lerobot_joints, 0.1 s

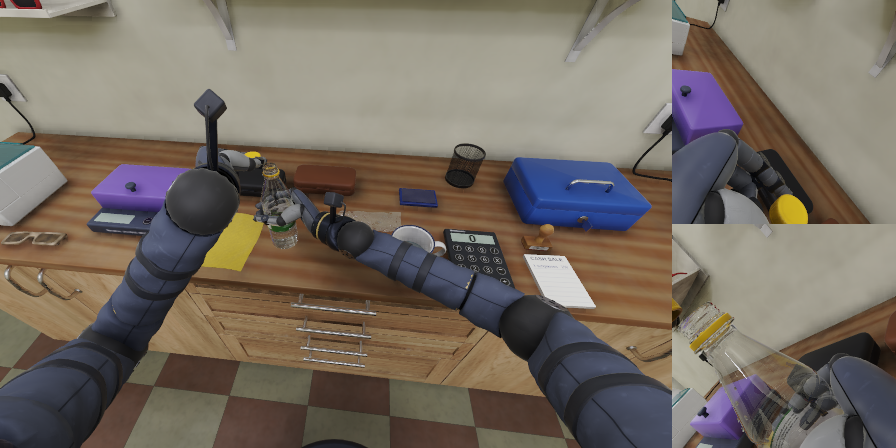R joints 53 9 -75 77 -142 3 -84, 561 219 940, -16 98 -15, 98 17 9, 14, tips 17 22 122, 17 56 122, 4 46 124, -12 52 120, -28 65 109. L joints 35 27 -26 134 -7 -105 118, 556 210 1072, 83 -34 -45, -36 -93 6, 14, tips 15 -26 124, 15 -65 125, 6 -45 63, -10 -43 56, -22 -41 51. Torso joints 655. Camera 130 8 1367, 69 7 -72, 11 -99 0
{"right_j1.pos": 53.4, "right_j2.pos": 9.3, "right_j3.pos": -74.8, "right_j4.pos": 77.0, "right_j5.pos": -142.2, "right_j6.pos": 3.1, "right_j7.pos": -83.8, "right_grip.pos": 14, "right_thumb_x.pos": 17.4, "right_thumb_y.pos": 21.9, "right_thumb_z.pos": 122.1, "right_index_x.pos": 17.2, "right_index_y.pos": 55.6, "right_index_z.pos": 121.9, "right_middle_x.pos": 4.5, "right_middle_y.pos": 45.9, "right_middle_z.pos": 124.2, "right_ring_x.pos": -11.5, "right_ring_y.pos": 52.2, "right_ring_z.pos": 119.9, "right_little_x.pos": -27.8, "right_little_y.pos": 65.0, "right_little_z.pos": 108.9, "left_j1.pos": 35.1, "left_j2.pos": 26.7, "left_j3.pos": -26.2, "left_j4.pos": 134.4, "left_j5.pos": -6.9, "left_j6.pos": -104.8, "left_j7.pos": 117.7, "left_grip.pos": 15, "left_thumb_x.pos": 14.7, "left_thumb_y.pos": -25.7, "left_thumb_z.pos": 124.1, "left_index_x.pos": 14.9, "left_index_y.pos": -64.9, "left_index_z.pos": 125.2, "left_middle_x.pos": 6.5, "left_middle_y.pos": -44.9, "left_middle_z.pos": 62.8, "left_ring_x.pos": -9.9, "left_ring_y.pos": -42.9, "left_ring_z.pos": 55.8, "left_little_x.pos": -21.8, "left_little_y.pos": -41.3, "left_little_z.pos": 51.0, "t1.pos": 655.0}

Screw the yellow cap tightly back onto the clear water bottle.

{"right_j1.pos": 53.5, "right_j2.pos": 9.4, "right_j3.pos": -74.9, "right_j4.pos": 77.0, "right_j5.pos": -142.1, "right_j6.pos": 3.1, "right_j7.pos": -83.7, "right_grip.pos": 1, "right_thumb_x.pos": 19.4, "right_thumb_y.pos": 61.2, "right_thumb_z.pos": 107.8, "right_index_x.pos": 20.0, "right_index_y.pos": 37.1, "right_index_z.pos": 115.0, "right_middle_x.pos": 5.2, "right_middle_y.pos": 34.2, "right_middle_z.pos": 118.2, "right_ring_x.pos": -11.9, "right_ring_y.pos": 51.8, "right_ring_z.pos": 119.5, "right_little_x.pos": -27.7, "right_little_y.pos": 64.3, "right_little_z.pos": 108.7, "left_j1.pos": 39.5, "left_j2.pos": 19.8, "left_j3.pos": -32.0, "left_j4.pos": 129.7, "left_j5.pos": -18.5, "left_j6.pos": -113.5, "left_j7.pos": 117.7, "left_grip.pos": 0, "left_thumb_x.pos": 16.3, "left_thumb_y.pos": -47.3, "left_thumb_z.pos": 117.4, "left_index_x.pos": 18.0, "left_index_y.pos": -44.7, "left_index_z.pos": 118.1, "left_middle_x.pos": 6.4, "left_middle_y.pos": -44.4, "left_middle_z.pos": 63.1, "left_ring_x.pos": -10.0, "left_ring_y.pos": -42.3, "left_ring_z.pos": 56.0, "left_little_x.pos": -21.4, "left_little_y.pos": -41.3, "left_little_z.pos": 51.0, "t1.pos": 654.4}
